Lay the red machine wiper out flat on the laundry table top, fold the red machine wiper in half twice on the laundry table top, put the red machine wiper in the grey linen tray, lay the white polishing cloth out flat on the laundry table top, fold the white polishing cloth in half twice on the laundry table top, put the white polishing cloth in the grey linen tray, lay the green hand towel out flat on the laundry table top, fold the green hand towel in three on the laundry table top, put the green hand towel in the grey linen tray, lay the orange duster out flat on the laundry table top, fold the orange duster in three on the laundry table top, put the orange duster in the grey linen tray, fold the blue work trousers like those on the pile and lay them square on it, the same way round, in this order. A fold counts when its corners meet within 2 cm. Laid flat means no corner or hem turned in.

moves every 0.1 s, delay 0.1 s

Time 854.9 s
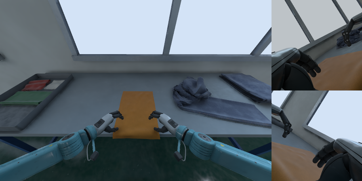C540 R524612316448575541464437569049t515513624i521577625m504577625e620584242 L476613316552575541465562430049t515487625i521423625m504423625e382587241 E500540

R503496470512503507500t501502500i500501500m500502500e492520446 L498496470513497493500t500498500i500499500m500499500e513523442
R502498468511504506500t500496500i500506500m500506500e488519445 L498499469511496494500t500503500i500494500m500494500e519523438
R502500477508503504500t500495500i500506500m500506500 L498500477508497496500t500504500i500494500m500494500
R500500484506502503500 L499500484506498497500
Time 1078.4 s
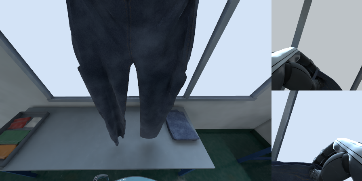C540 R541479344456578544507454588000t515543622i521557625m504556624e609502274 L457479343589541520514517402000t515458622i520445625m504445625e382500257 E500540

hold
hold
hold
hold
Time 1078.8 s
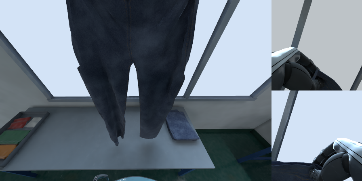C540 R541479344456578544507454588000t515543622i521557625m504556624e609502274 L457479343589541520514517402000t515458622i520445625m504445625e382500257 E500540

hold
hold
hold
hold
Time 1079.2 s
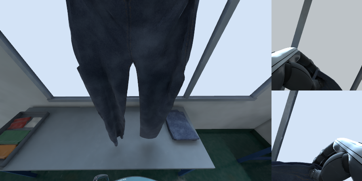C540 R541479344456578544507454588000t515543622i521557625m504556624e609502274 L457479343589541520514517402000t515458622i520445625m504445625e382500257 E500540

hold
hold
hold
hold
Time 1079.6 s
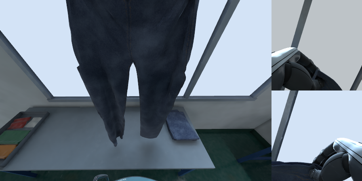C540 R541479344456578544507454588000t515543622i521557625m504556624e609502274 L457479343589541520514517402000t515458622i520445625m504445625e382500257 E500540

hold
hold
hold
hold
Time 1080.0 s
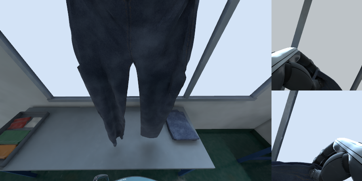C540 R541479344456578544507454588000t515543622i521557625m504556624e609502274 L457479343589541520514517402000t515458622i520445625m504445625e382500257 E500540

hold
hold
hold
hold
